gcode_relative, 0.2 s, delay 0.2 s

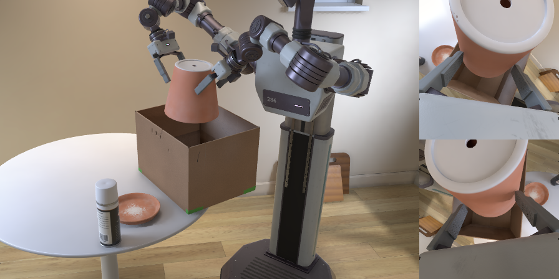R 278 -368 420, 4 60 -80, 100 -6 1, 104. L 291 -219 411, -4 -68 -73, -99 10 -4, 104. Camera 1520 605 905, -75 -50 -42, -56 83 3

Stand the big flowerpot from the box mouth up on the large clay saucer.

T1 G91 G1 X12.8 Y11.7 Z1.3 A3.3 B0.2 C-1.5 S104.0
T2 G91 G1 X15.5 Y11.5 Z1.4 A-2.7 B0.6 C-1.6 S104.0
